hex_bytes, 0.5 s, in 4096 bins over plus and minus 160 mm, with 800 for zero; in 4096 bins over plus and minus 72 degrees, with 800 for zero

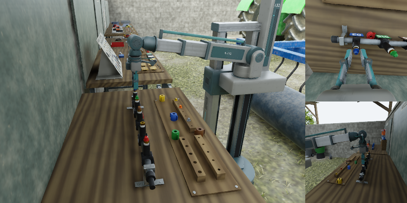R -99 400 1092, -4 100 -1, 26 0 -96, 25. Camera 568, 0 41 91, 100 1 0

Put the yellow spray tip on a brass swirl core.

CDB7847708008747D5BE5
